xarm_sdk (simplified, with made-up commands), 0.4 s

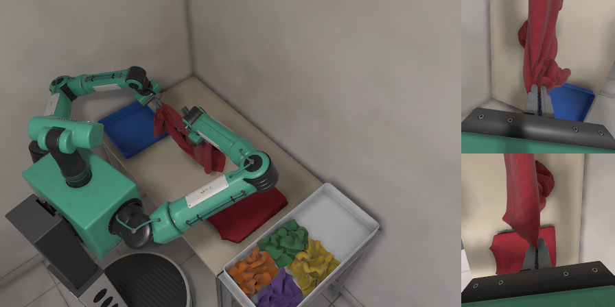R 555 -90 341, 34 6 -94, 94 -7 34, 3. L 577 216 340, 33 -7 -94, -92 20 -34, 4. Base. Camera -180 -787 1543, 48 38 -79, 62 -79 0
right.set_servo_cartesian([554.7, -89.8, 341.0, 160.3, -4.8, 87.6])
right.set_gripper_position(21)
left.set_servo_cartesian([576.8, 215.6, 340.2, -160.2, 0.2, -102.4])
left.set_gripper_position(27)
base.move(0.0, 0.0, 0.0)

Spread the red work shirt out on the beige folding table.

right.set_servo_cartesian([554.5, -89.7, 343.3, 160.3, -4.8, 87.6])
right.set_gripper_position(0)
left.set_servo_cartesian([577.2, 215.9, 342.2, -160.1, 0.3, -102.3])
left.set_gripper_position(1)
base.move(0.0, -0.1, 0.0)
